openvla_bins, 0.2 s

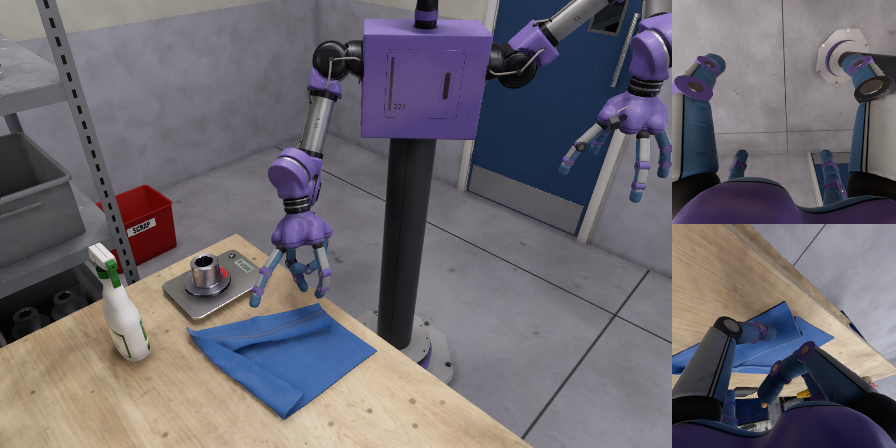R -58 146 1097, 14 97 21, 59 8 -80, 41, tips 0 -29 177, -25 0 113, 0 32 179, -140 0 160. L 632 -123 1094, 0 82 57, -100 -3 4, 195, tips 0 110 179, 110 0 179, 0 -110 179, -110 0 179. Camera 816, 0 -82 -57

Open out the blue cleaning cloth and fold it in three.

128 129 129 124 101 122 54 128 128 128 128 128 128 128 128 128 128 128 128 128 128 128 128 128 128 255 128 128 128 128 128 128 128 128 128 128 128 128
